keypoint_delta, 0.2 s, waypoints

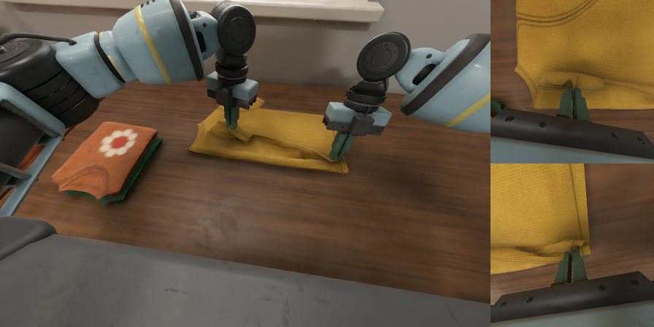R 232 336 246, -5 94 -33, 99 1 -14, 5. L -37 321 340, -6 99 -12, 89 0 -45, 5. Base. Head 8 57. Camera 1115, 0 84 55, 100 0 0

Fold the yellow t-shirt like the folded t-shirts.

R499489492497500503506499501 L497480484508500497498500496 B500500500 E499500
